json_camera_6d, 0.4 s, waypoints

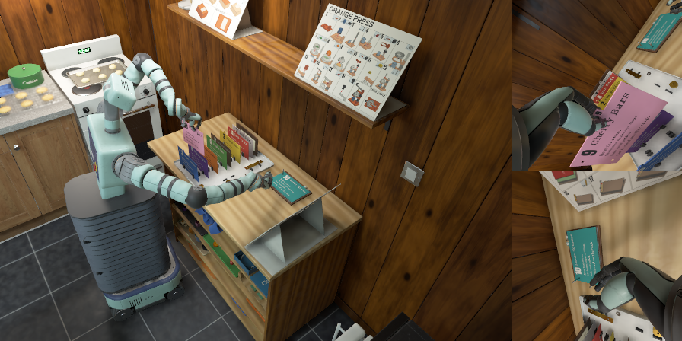R 70 24 1873, 33 -59 73, 21 80 56, 17, tips 12 24 104, 18 54 105, 3 54 106. L -301 -208 1897, -11 63 76, -79 41 -46, 0, tips 13 -35 104, 18 -43 105, 7 -43 105. Base. Camera 1391, 3 -76 -65
{"right": {"position": [0.070, 0.024, 1.873], "rotation": [0.920, 0.030, -0.392, 0.211, 0.804, 0.555], "gripper": 0.017, "thumb": [0.012, 0.024, 0.104], "index": [0.018, 0.054, 0.105], "middle": [0.003, 0.054, 0.106]}, "left": {"position": [-0.301, -0.208, 1.897], "rotation": [0.603, 0.655, -0.454, -0.789, 0.410, -0.457], "gripper": 0.000, "thumb": [0.013, -0.035, 0.104], "index": [0.018, -0.043, 0.105], "middle": [0.007, -0.043, 0.105]}, "base": [0.000, 0.000, 0.000]}

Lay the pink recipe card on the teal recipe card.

{"right": {"position": [-0.008, -0.064, 1.864], "rotation": [0.854, -0.372, -0.365, 0.517, 0.520, 0.680], "gripper": 0.017, "thumb": [0.013, 0.025, 0.104], "index": [0.017, 0.054, 0.105], "middle": [0.003, 0.054, 0.105]}, "left": {"position": [-0.220, -0.242, 1.894], "rotation": [0.697, 0.404, -0.592, -0.711, 0.282, -0.644], "gripper": 0.000, "thumb": [0.017, -0.060, 0.090], "index": [0.016, -0.025, 0.095], "middle": [0.004, -0.032, 0.099]}, "base": [0.000, 0.000, 0.000]}
